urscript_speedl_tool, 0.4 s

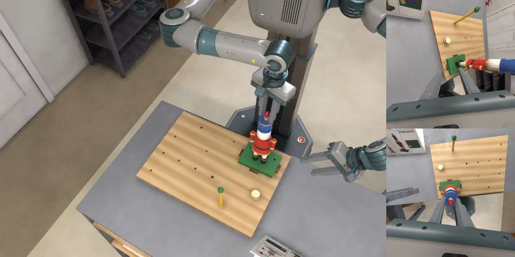R 177 916 683, -2 100 0, -70 -1 72, 31. L 322 1064 565, -55 77 31, -64 -63 44, 52. Base. Camera 2101, -6 82 57, 100 7 0

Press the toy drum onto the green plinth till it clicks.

speedl(in_tool([0.001, 0.002, -0.048, 0.01, 0.01, 0.00]), a=5) # right
rq_move(193) # right
speedl(in_tool([0.112, 0.004, 0.184, 0.31, 0.19, 1.18]), a=5) # left
rq_move(152) # left
set_base([0.000, 0.000, 0.000])
